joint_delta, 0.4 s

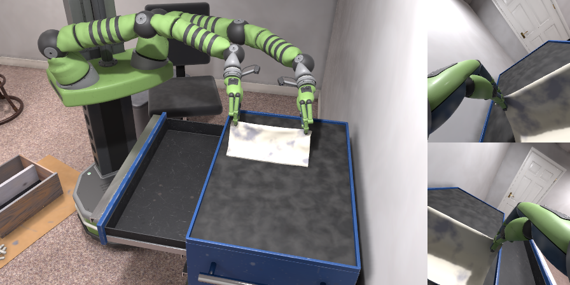R joints -59 89 -59 42 -16 62 93, 778 166 1059, 35 -20 -91, 68 -61 40, 0, tips 16 24 147, 15 42 144, 6 37 72. L joints 33 74 68 41 -35 36 -62, 948 333 1059, 47 -21 -86, -66 56 -50, 2, tips 15 -22 147, 16 -41 143, 6 -38 71. Torso joints 540. Camera 1705 -522 1835, -67 43 -60, 54 84 0

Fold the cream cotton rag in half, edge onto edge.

R480540419500430504539501t501538495i507467478m500500496 L520555630501564465388498t502462496i506529481m500501498
